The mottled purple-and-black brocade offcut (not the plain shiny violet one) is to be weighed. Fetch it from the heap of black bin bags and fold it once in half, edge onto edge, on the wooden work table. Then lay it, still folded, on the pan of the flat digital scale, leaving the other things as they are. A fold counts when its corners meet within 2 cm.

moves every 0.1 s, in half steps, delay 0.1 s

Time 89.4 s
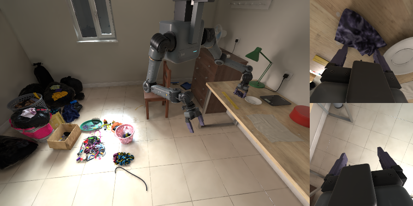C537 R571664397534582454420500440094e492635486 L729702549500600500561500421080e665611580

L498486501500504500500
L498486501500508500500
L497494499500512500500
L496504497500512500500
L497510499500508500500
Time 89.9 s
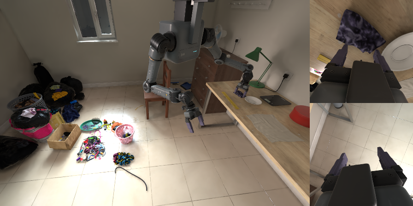C537 R571664397534582454420500440094e492635486 L729699549500600500555500417080e665611581

L497514499
L500512500
L500508500
L500504500
hold
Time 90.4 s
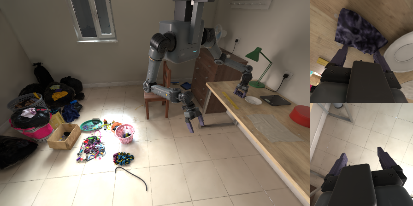C537 R571664397534582454420500440094e492635486 L728702549500600500553500415080e665611580

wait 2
L500504500
L500506500
hold
L497508499501500502495
hold
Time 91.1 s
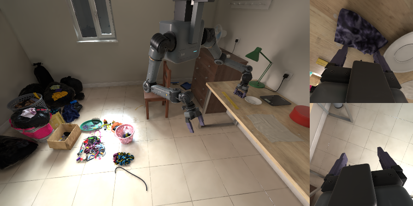C537 R571664397534582454420500440094e492635486 L729702549500600500553500415080e665611580

L499506498500500500490
hold
L496506497501500502496
L498506497
L498506497500500500495
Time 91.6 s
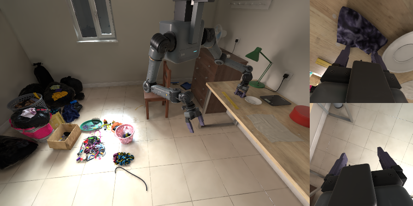C537 R571664397534582454420500440094e492635486 L729702548500600500553500415066e665611580

hold
L497506499501500502496
L498508497
L498508497501500502495
L496506497
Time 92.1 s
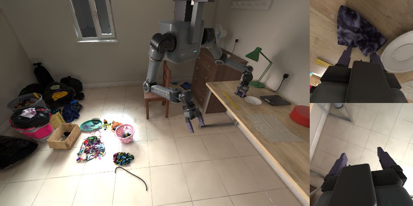C537 R571664397534582454420500440094e492635486 L730702548500600500553500415052e666611579

L497506499
hold
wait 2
L497490499
L497478499
L500462500
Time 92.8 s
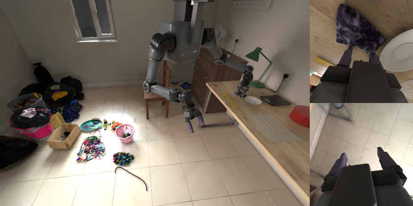C537 R571664396534582454420500440094e492635486 L729700547500600501553501415052e666611579

L501454502500500500463
L501460506500508500500
L502472508500516500500
L504482507500524500500e511482512
L504492507500532500500e516474516
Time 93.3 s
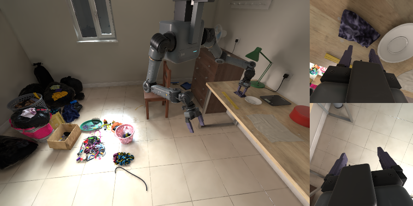C537 R571664397534582454420500440094e492635486 L730691549500600501543501410041e667607583

L504496507500536500500e517470518
L503498510500536500500e516472516
L503498510498536501500
L503498510498536501500
L505498509500536500500
